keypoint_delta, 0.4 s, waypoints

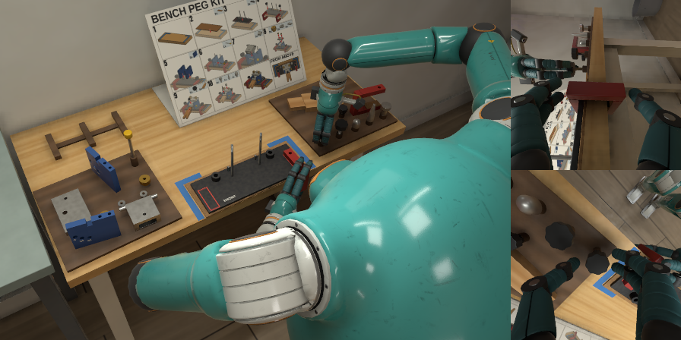R 202 878 901, 0 100 0, -27 0 -96, 46, tips 0 -32 145, 12 31 147, -12 31 147. L 146 946 796, 43 0 90, -1 100 0, 97, tips 0 58 145, 12 -57 147, -12 -56 147. Base. Camera 934, 2 75 66, 100 -3 0

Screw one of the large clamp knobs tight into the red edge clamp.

R500500499496499487504501517t500508500i500492500m500490500 L500500500500487500499513500t500495500i500508500m500508500 B501500500
